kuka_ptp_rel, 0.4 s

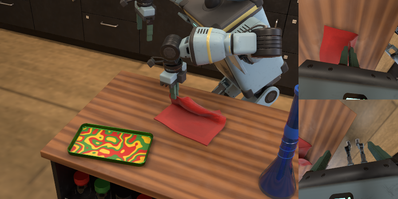R joints 152 7 -88 80 -61 100 -104, 459 20 206, 0 0 -100, 0 -100 0, 110. L joints -3 128 37 108 -56 82 -18, 450 329 83, -12 -3 -99, -82 -57 11, 5. Torso joints 341. Camera 965 1403 891, -29 -76 -57, -94 35 1

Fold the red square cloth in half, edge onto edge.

R: PTP_REL {A1 0.06, A2 0.12, A3 0.05, A4 0.24, A5 0.04, A6 -0.03, A7 0.14}
L: PTP_REL {A1 -7.41, A2 0.87, A3 0.15, A4 -10.83, A5 2.11, A6 -0.49, A7 -9.19}
L: GRIP(0.0)
